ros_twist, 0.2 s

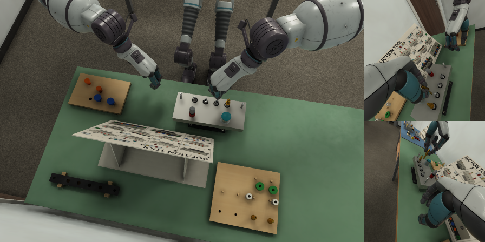R 576 -148 899, 0 0 -100, 53 85 0, 32, tips 21 32 153, 34 84 155, 9 85 154. L 628 133 976, 0 0 -100, -71 70 0, 0, tips 21 -44 153, 24 -71 155, 9 -56 78. Base. Camera 1052 104 1772, -35 -10 -93, -19 98 -3

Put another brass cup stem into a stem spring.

right_twist: {linear: {x: 0.000, y: 0.000, z: 0.000}, angular: {x: 0.00, y: 0.00, z: 0.00}}
right_gripper: {position: 0.032}
right_thumb: {thumb_x: 0.000, thumb_y: 0.000, thumb_z: 0.000}
right_index: {index_x: 0.000, index_y: 0.000, index_z: 0.000}
right_middle: {middle_x: 0.000, middle_y: 0.000, middle_z: 0.000}
left_twist: {linear: {x: -0.001, y: -0.018, z: -0.047}, angular: {x: 0.02, y: -0.01, z: -0.03}}
left_gripper: {position: 0.000}
left_thumb: {thumb_x: 0.000, thumb_y: 0.000, thumb_z: 0.000}
left_index: {index_x: 0.000, index_y: 0.000, index_z: 0.000}
left_middle: {middle_x: 0.000, middle_y: 0.000, middle_z: 0.000}
cmd_vel: {linear: {x: 0.000, y: 0.000}, angular: {z: 0.00}}
